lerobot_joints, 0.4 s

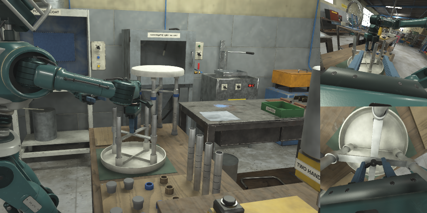R joints 75 31 -87 85 -102 84 102, 505 -138 155, 0 1 -100, -73 -68 0, 45. L joints 69 60 -102 91 12 54 -127, 458 143 250, 12 -99 0, -99 -12 0, 56. Torso joints 399. Base. Camera -176 -1268 607, 58 78 -25, 81 -59 2
{"right_j1.pos": 75.5, "right_j2.pos": 31.0, "right_j3.pos": -87.1, "right_j4.pos": 85.4, "right_j5.pos": -101.7, "right_j6.pos": 84.3, "right_j7.pos": 101.8, "right_grip.pos": 41, "left_j1.pos": 69.3, "left_j2.pos": 59.6, "left_j3.pos": -101.7, "left_j4.pos": 91.2, "left_j5.pos": 11.8, "left_j6.pos": 53.5, "left_j7.pos": -127.3, "left_grip.pos": 51, "t1.pos": 399.4, "forward.pos": 0.0, "left.pos": 0.0, "turn_left.pos": 0.0}

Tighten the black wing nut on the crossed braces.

{"right_j1.pos": 73.1, "right_j2.pos": 30.7, "right_j3.pos": -83.9, "right_j4.pos": 85.4, "right_j5.pos": -104.4, "right_j6.pos": 86.4, "right_j7.pos": 149.4, "right_grip.pos": 32, "left_j1.pos": 69.3, "left_j2.pos": 59.6, "left_j3.pos": -101.7, "left_j4.pos": 91.2, "left_j5.pos": 11.8, "left_j6.pos": 53.5, "left_j7.pos": -127.3, "left_grip.pos": 51, "t1.pos": 399.3, "forward.pos": 0.0, "left.pos": 0.0, "turn_left.pos": 0.0}
